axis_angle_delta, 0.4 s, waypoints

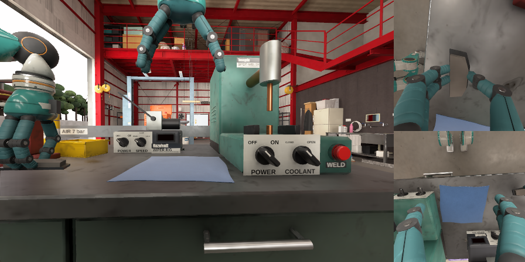R 439 15 1056, 0 0 -100, 0 100 0, 126, tips 0 -75 146, 12 74 147, -12 74 147. L 484 341 862, 0 2 -100, 98 21 0, 28, tips 0 22 145, 12 -23 146, -12 -23 147. Camera 180 -4 929, 100 -4 -2, -4 -100 0

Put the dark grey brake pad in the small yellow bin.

right position: 0.0 0.0 0.0
left position: 13.0 1.8 5.8; rotation: 0.63 -0.08 -0.78 26.5; gripper: 1.3; thumb: 0.0 -1.5 -0.5; index: 0.0 1.2 -0.3; middle: 0.0 1.3 -0.4
